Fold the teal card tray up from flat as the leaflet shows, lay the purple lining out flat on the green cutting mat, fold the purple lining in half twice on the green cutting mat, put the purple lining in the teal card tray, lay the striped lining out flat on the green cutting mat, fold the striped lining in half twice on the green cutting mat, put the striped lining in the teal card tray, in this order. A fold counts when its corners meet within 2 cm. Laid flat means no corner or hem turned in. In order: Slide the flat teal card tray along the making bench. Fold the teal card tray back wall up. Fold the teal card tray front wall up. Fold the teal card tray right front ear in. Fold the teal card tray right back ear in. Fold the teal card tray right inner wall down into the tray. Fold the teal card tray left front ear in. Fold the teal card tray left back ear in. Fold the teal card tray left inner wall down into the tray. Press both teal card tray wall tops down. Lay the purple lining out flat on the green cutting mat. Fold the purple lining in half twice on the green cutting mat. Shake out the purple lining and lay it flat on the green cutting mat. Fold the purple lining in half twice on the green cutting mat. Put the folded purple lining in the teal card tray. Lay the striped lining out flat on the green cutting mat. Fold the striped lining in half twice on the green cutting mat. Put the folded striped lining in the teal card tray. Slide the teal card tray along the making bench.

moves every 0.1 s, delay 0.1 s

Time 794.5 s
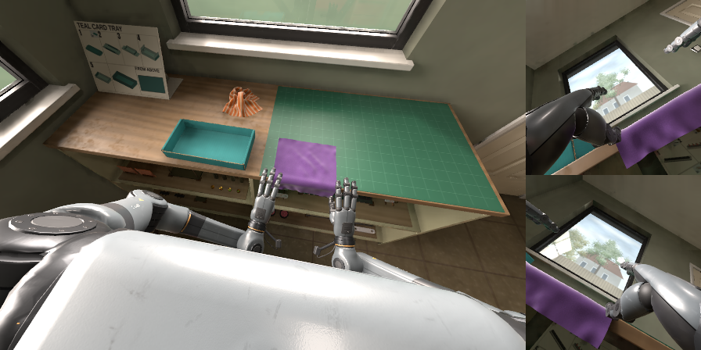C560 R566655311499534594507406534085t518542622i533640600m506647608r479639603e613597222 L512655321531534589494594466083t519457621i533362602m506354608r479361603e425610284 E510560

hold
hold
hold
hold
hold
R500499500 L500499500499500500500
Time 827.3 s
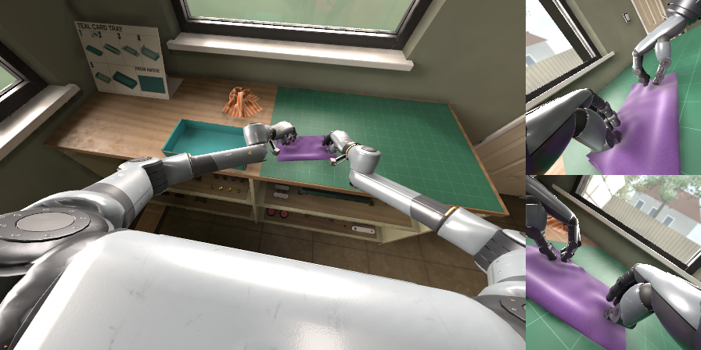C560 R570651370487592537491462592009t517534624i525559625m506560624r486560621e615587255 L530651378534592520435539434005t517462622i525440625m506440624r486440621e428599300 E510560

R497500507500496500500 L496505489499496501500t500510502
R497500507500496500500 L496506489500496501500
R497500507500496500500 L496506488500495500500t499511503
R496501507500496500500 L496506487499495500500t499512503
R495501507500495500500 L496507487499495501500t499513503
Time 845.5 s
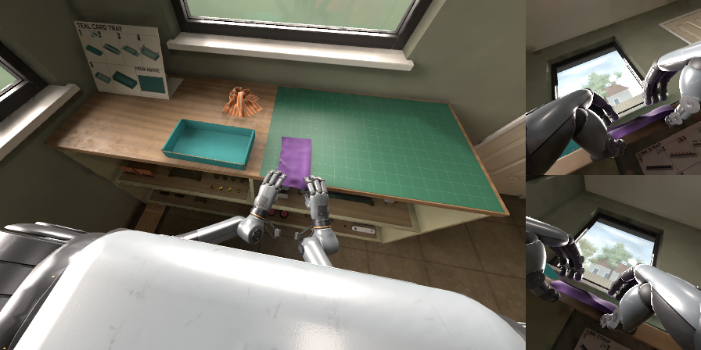C560 R543656325481534592507407536036t517520624i526573624m506574624r485573621e563618198 L518655329547535581494593464037t517480623i526426625m506426625r485426621e422619254 E510560

R500494498 L500494498
R500494497 L500494498
R500494498 L499495498
R500495499 L500495499
R500495500 L500495500
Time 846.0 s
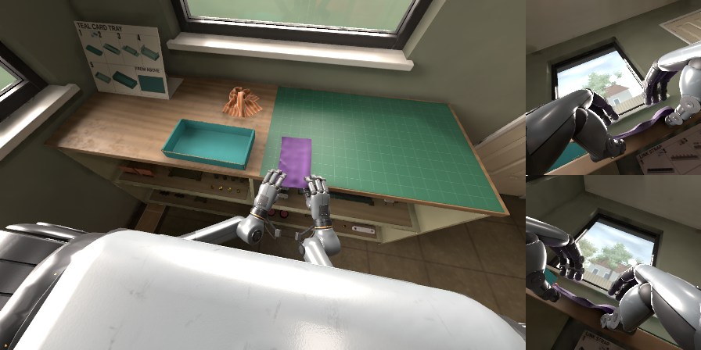C560 R543652325481534592507407536036t517520624i526573624m506574624r485573621e562617196 L518652329547535581494593464037t517480623i526426625m506426625r485426621e421619252 E510560

R500495501 L500495501
R500496502 L500496502
R500497503 L501497503
R501497504 L501497504
R501498504 L501498504
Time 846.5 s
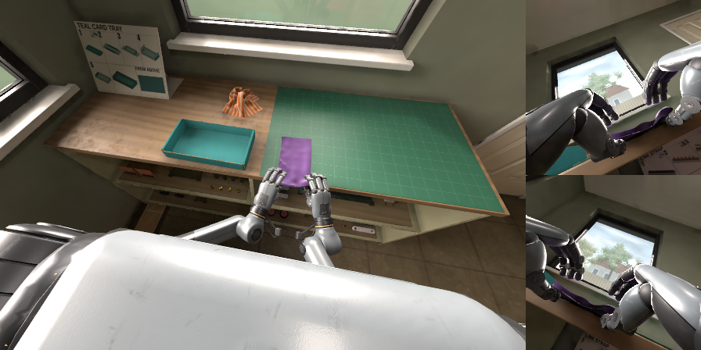C560 R543650325481534592507407536036t517520624i526573624m506574624r485573621e562617196 L518650329547535581494593463037t517480623i526426625m506426625r485426621e420618253 E510560

hold
Rt499500499
R500500502
hold
R500500501t499504500i500498500m500498500r500498500 Lt500498500i500504500m500503500r500503500
Ri500496500m500496500r500495500 Lt500495500i499506500m500505500r500505500
R500501500t500505500 L500501500i499506500m500505500
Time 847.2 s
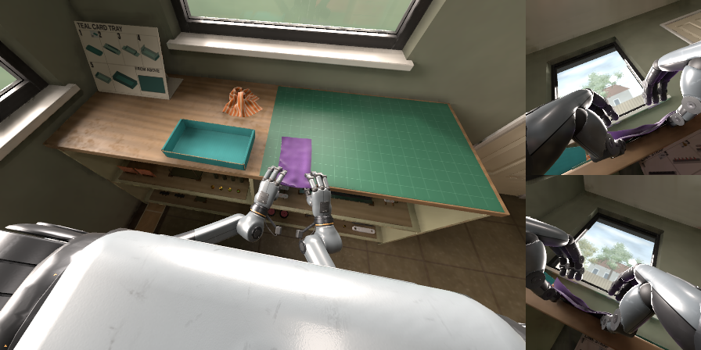C560 R544650326481534592507407536037t517519623i526573624m506573624r485573621e562617196 L518650330547535581494593464036t517480623i526427625m506427625r485427621e421618253 E510560

R500502500t500505500i500496500m500496500r500495500 L500501499i499507500m500505500r500505500
R500502500t500506500i500496501m500496501r500495500 L500502499t500496500i499507500m500505500r500505500
R499502500i500496501m500496501r500495500 L500502500t500496500i499507500m500505500r500505500
R499502500t499506500i500495500m500495500r500495500 L500502500t500496500i499507499m500505500r500505500
Rt500506500i499493500m500494500r500495500 L500502500t500496500i499507499m500505500r500505500
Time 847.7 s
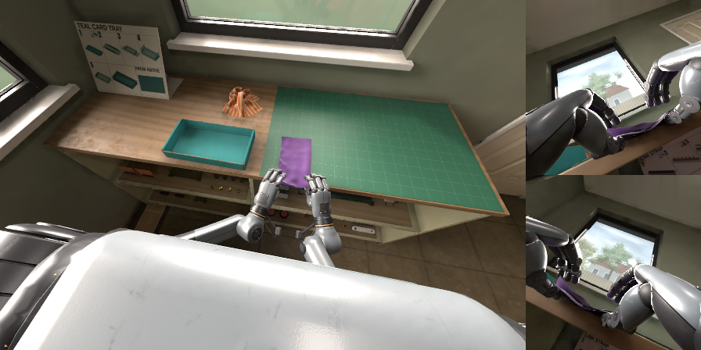C560 R543651326481534592507407536025t517524624i525566625m506566625r486564621e562617196 L518650330547535581494593464020t517474624i525439625m506436625r486436621e421619253 E510560

R500501501t500507500i499493500m500494500r500495500 Lt500495500i499506500m500505500r500505500
Rt500508499i499493499m500495500r500495500 Lt500495500i500505500m500505500r500505500
Rt500509499i499492499m500494500r500495500 Lt500494500i500505500m500505500r500505500
Rt500510499i499493500m500494500r500495500 Lt500493500i499506500m500505500r500505500
Rm500494500r500495500 Lt500492499i500505499m500506499r500505500
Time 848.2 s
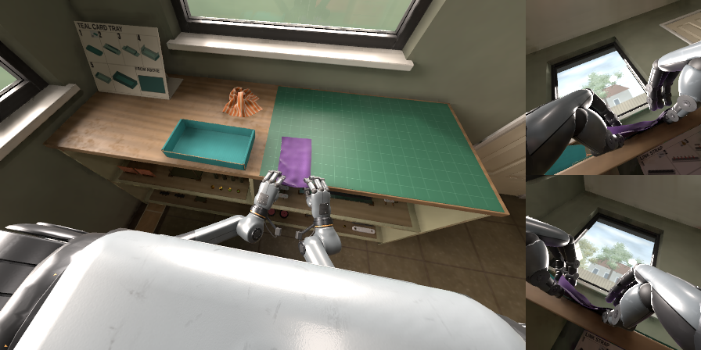C560 R543651326481534592507407536013t517527625i524556625m506559625r486557621e562617196 L518651330547535581494593463010t517471624i524447625m506443625r486442621e421619253 E510560

Rt500511499i499494499m500494500r500495500 Lt500491499i500505499m500506500r500505500
Rt500511499i500495499m500494500r500495500 Lt500490499m500505500r500505500
Rt500512499i500496499m500494500r500495500 Lt500490499m500505500r500505500
Rt500514498m500496499r500496500 Lt500489499r500504500
Rt500515498 Lt500487499
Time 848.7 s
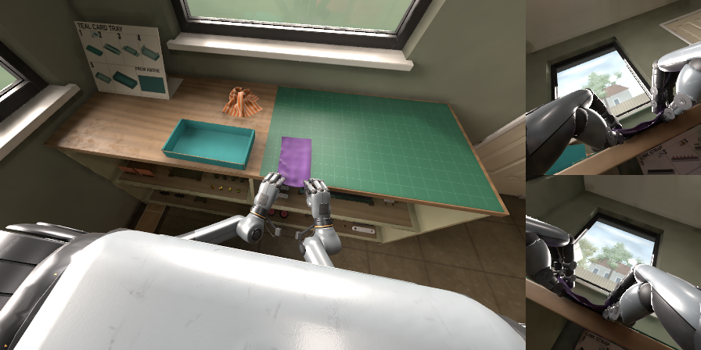C560 R543652325481535592507407536001t517531626i524548624m506549625r487550621e562617196 L518651329547535581494593463000t517468625i524451624m506451625r487450621e421619253 E510560

Rt500514496i500498499m500498499 Lt500486498
Rt501518495i500495498m500497499 Lt501486496i500503499m500502499
Rt502522493i499492497m500496498 Lt501482494i499507497m500504498
Rt502523493 Lt502478492i499509496m500505497
Lt502478493
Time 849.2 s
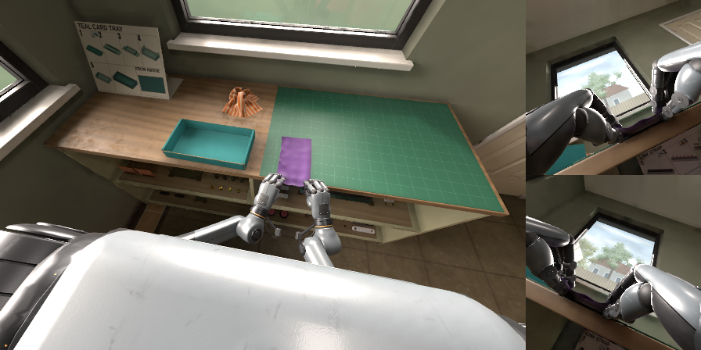C560 R543652325481535592507407537000t517533626i524548624m506547625r487548621e562617196 L518651330547535581494593463000t516465626i524450625m506451625r487452621e421619253 E510560

Lt501483495i499507497m500504498
Lt501486496i500506498
hold
Lm500503499
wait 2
Lm500504498
R501497504 L500498500
R501494503 L500495500
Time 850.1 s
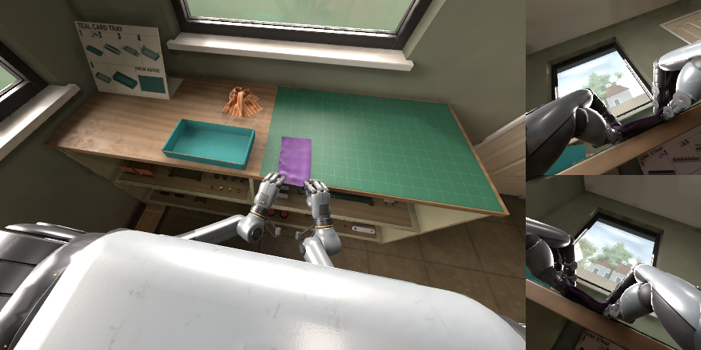C560 R543651325481535592507407537000t517533626i524547624m506547624r487548621e562617196 L518650330547535581494593464000t516464625i524450625m506451625r487452621e421619253 E510560

R501491503500500500500t501522493 L500493500499500500500
R500491502498500500500t502519494i499494497 L500492501498500500500
R500490502496500501500t501515495i500496498m500498499 L500491502495500500500
R500489503493500501500t501514496 L501491504493500501500
R501489505491500501500i500497499 L501490506491500502500
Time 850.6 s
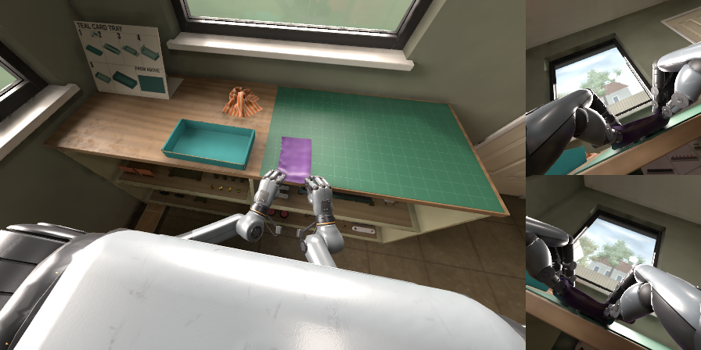C560 R543647326481539590508409541000t516534626i523547624m506547624r487548621e561616194 L518647330547539579494591459000t516464625i524450625m506451625r487452621e419618252 E510560

R501489507490500502500 L501489507490500502500e499500486
R501488508489500502500 L501489508489500502500
R502488508489500502500 L501488509489500502500
R502489509489500502500 L502489509489500502500
R502490511489500502500 L502490510489500502500
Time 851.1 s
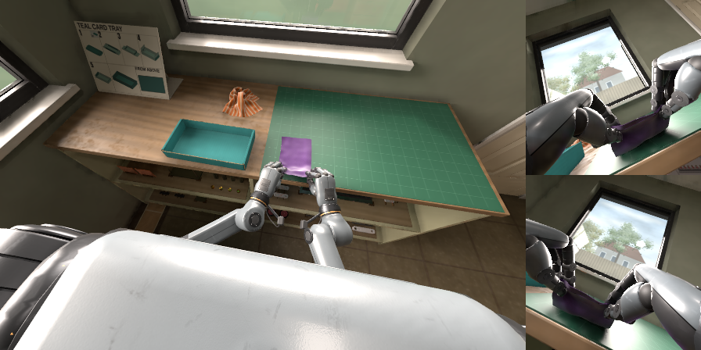C560 R544641331479556580511420559000t516534625i524548624m506547624r487548621e554615192 L519641335545558568490579440000t516464625i524450625m506451625r487452621e421619243 E510560

R502490512488500501500 L502490512489500502500
R503491512488500501500 L502491512489499502500
R502491511489500502500t502516496 L501491512489499501500e535505479
R502492511489500502500t501515496 L501490512489499501500t502485496i499507498
R502493511489500502500 L501492512490500502500t502483495i499508497m500505498
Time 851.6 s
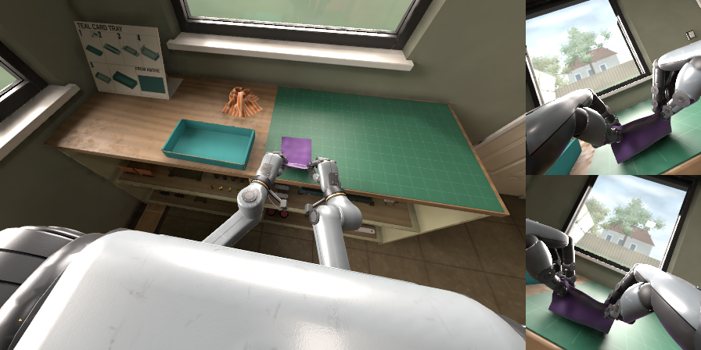C560 R545637336476570567513434574000t516534626i524548624m506547624r487548621e547617198 L520637340543570556489566426000t516464625i524450625m506451625r487452621e433621233 E510560

R501493511490500501500e497506518 L501495511490500503500t502482495
R501494509492500501500t501514496 L501497508492500502500t502481494i499508497
R502495506495500501500e504504511 L502496506494500502500t502480494i499509497m500505497
R502496504497501501500 L501496504496500501500t502482494i499508497
Re503501503 Lt501486496i499506498m500504498
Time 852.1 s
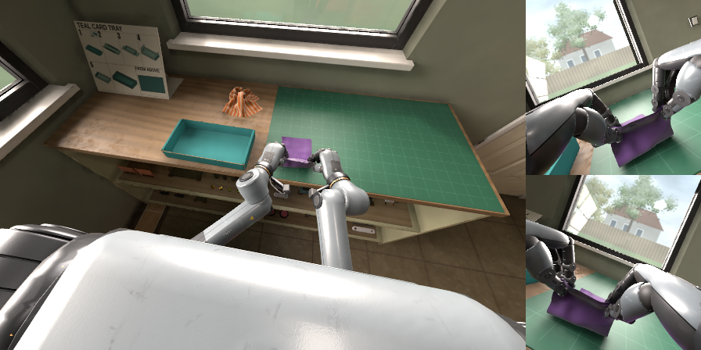C560 R546634340475579556515446583000t516534625i524548624m506547624r487548621e545620207 L521634345541579545487554417000t516464625i524450625m506451626r487452621e431622245 E510560

L499500500t501487496
hold
Lm500504498
hold
R500500501499499500500 L500500502
R500500505497499500500 L501499505498500501500
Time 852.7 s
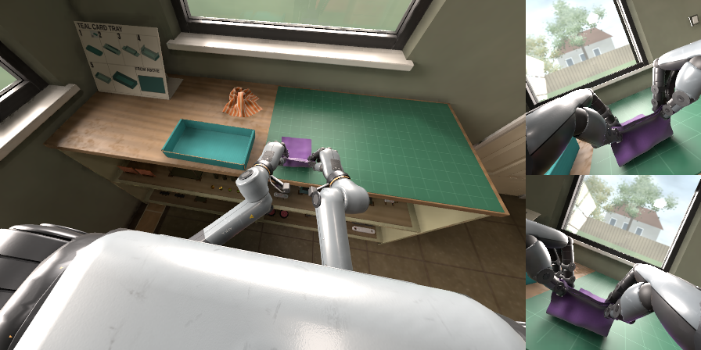C560 R546634340475579556515446583000t516534625i524548624m506547624r487548621e546620207 L521634345541580544487553417000t516464625i524450625m506451625r487452621e432622245 E510560

R501499509496500501500e506504513 L501498508495500501500
R502498511494500501500e510505517 L501498510493500501500
R502497512491500501500e514506522 L502498512491500501500
R502496514490500501500e519506527 L502497514490500502500
R503497516489500502500e523504530 L502497516489500502500
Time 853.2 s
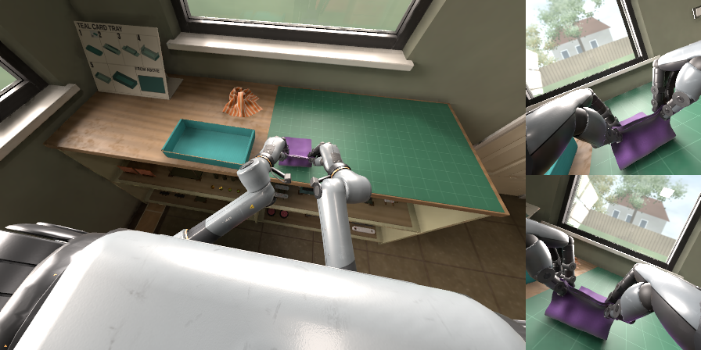C560 R546633344473584548515455588000t516534625i524548624m506547624r487548621e551622214 L521634349540584536486545412000t516464625i524450625m506451625r487452621e432622254 E510560

R503498518489500502500e525502533 L503498516489500502500t502485496
R503498519489500502500t501515496e527500535 L503499517489500503500t502484495i499507497m500504498
R503500519489500502500t501514496e527498535 L502500518489500503500t502485496
R503502520489500502500t502515496e527495535 L502501520489500502500t502484495
R503504521489500501500e526492536 L503503521489500502500t502483495i499508497m500505498
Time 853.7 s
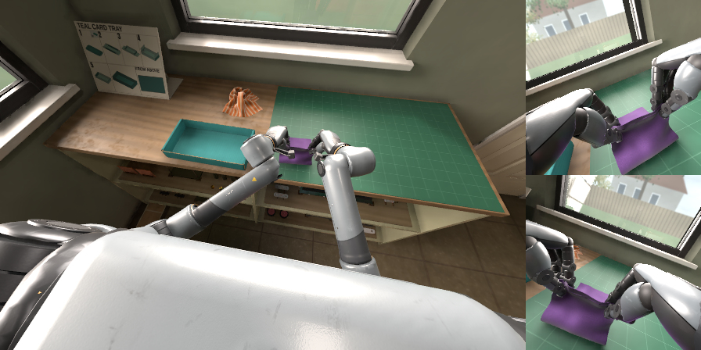C560 R548633353470591529516474595000t516534625i524548624m506547624r487548621e564623232 L522633357536591518484525404000t516464625i524450625m506451626r487452621e435619269 E510560

R504506522489500501500t502516496i500495498e520490536 L503505521489500502500t502482495i499509497
R505507523489500502500t502517495 L503507521489500502500t502481494i499510496m500506497
R504509523489500502500t502518495i499494498m500497499 L503509522490499502500
R503511523490500502500t502519494i499493497 L502512522490499502500
R503511521491500501500t502520494m500496498e504488529 L502513520491500501500
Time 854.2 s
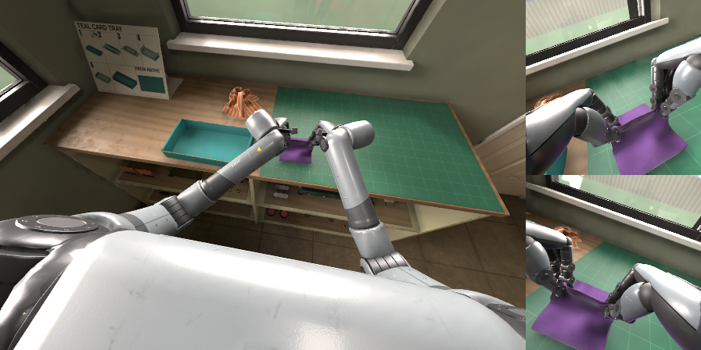C560 R550637366467594508517498599000t516535625i524549624m506548625r487548621e573617255 L524637369533594497484502401000t516463625i524449625m506450626r487452621e443613286 E510560

R502512518492500501500 L502513518492500501500
R502511514494500501500 L502511515493500501500
R502509512495501501500 L502510511495500501500
R502506508 L501507507
Rt502516495i499493497m500497498 L500502503499500500500t501485495i499508497m500505497
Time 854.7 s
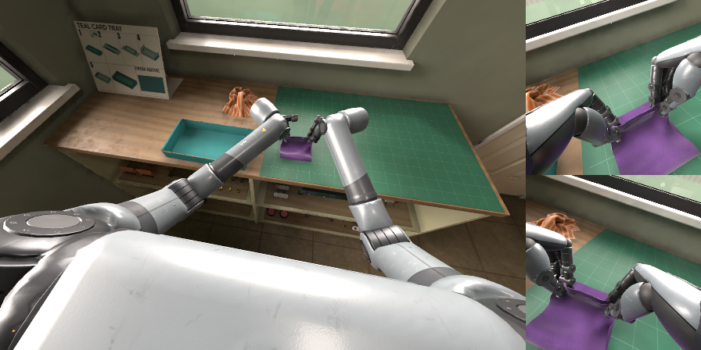C560 R551643374465593496517511598000t516536625i524550625m506548625r487548621e573612264 L525643377531594484484489402000t516463625i524449625m506450626r487452621e448609292 E510560

R500500500t501513497i500495498m500497499 Lt501488497i499507498m500504498
L499499500
hold
hold
hold
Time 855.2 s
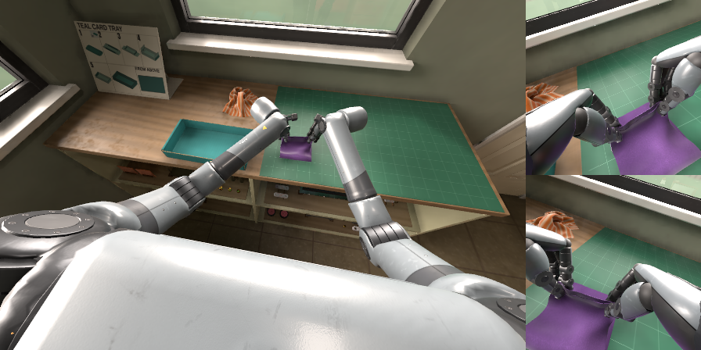C560 R551643375465593496517511598000t516536626i524551625m506549625r487548621e573612265 L525644378531594484484488402000t516463626i524450625m506450626r487452621e449608293 E510560

L500501500
hold
L500500500
hold
hold
R501502503499499500500 L500501503e499496504
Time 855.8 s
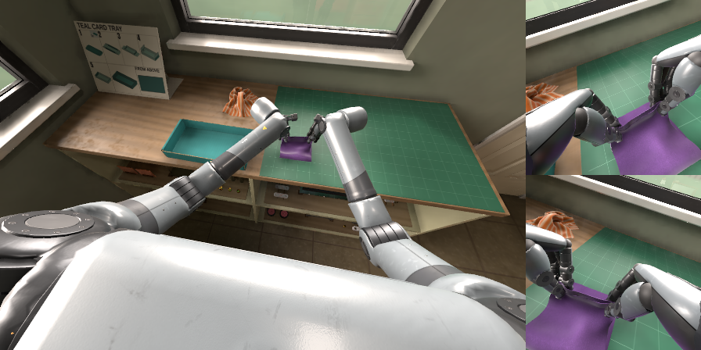C560 R551643375465593496517511598000t516536626i524551625m506549626r487548621e573612265 L525644378531594484484488402000t516463626i524450625m506450626r487452621e449608293 E510560

R501504506498499500500 L500502506499500501500
R501505508497500499500 L501504508497500502500e500490512
R500507508496500499500 L501506508496500502500
R500507509496500500500 L500505509497500502500t501487496
R501507508496500500500 L501505507497500501500
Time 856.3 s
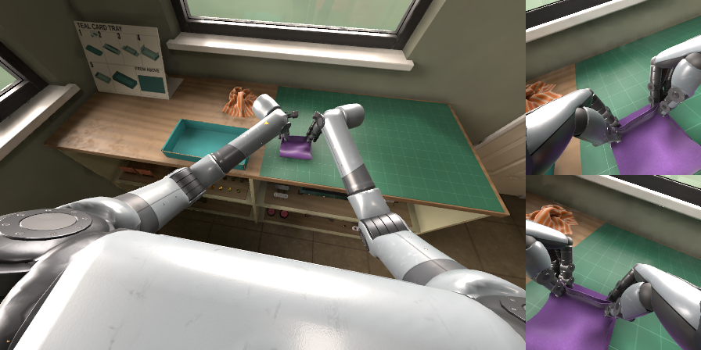C560 R551646378465593491517516597000t516536626i524551625m506549626r487548621e573609270 L526646381529594480484484403000t516463626i524449625m506450626r487452621e449605297 E510560

R501506506497500500500e504492510 L501504506497500500500
R501505505 L500504505498500500500
L500503503
L500501501
hold
